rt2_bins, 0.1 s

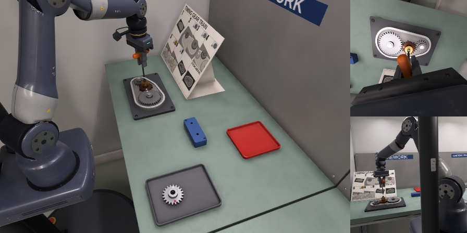R 447 322 157, 0 0 -100, -45 89 0, 17. Base. Camera 309 -532 664, 22 68 -69, 95 -33 -2

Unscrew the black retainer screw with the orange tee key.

0 129 127 128 128 128 126 255 128 128 128
